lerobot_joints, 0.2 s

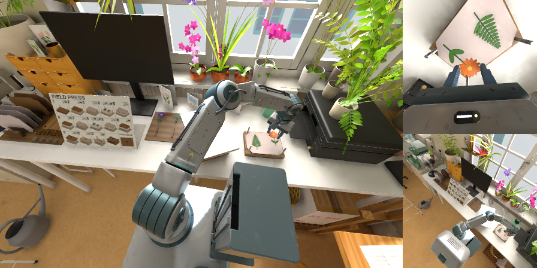R joints 105 70 -53 68 58 64 -36, -368 -506 92, -3 -6 -100, 83 -56 0, 49. Torso joints 506. Base. Head -80 53. Camera -64 76 775, 10 -60 -80, -99 -17 0
{"j1.pos": 104.9, "j2.pos": 69.8, "j3.pos": -53.4, "j4.pos": 68.0, "j5.pos": 57.7, "j6.pos": 64.0, "j7.pos": -36.0, "grip.pos": 45, "t1.pos": 506.4, "forward.pos": 0.0, "left.pos": 0.0, "turn_left.pos": 0.0, "pan.pos": -80.2, "tilt.pos": 52.7}

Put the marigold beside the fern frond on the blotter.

{"j1.pos": 105.4, "j2.pos": 71.3, "j3.pos": -52.5, "j4.pos": 67.3, "j5.pos": 58.3, "j6.pos": 62.8, "j7.pos": -36.0, "grip.pos": 40, "t1.pos": 506.4, "forward.pos": 0.0, "left.pos": 0.0, "turn_left.pos": 0.0, "pan.pos": -80.2, "tilt.pos": 52.7}
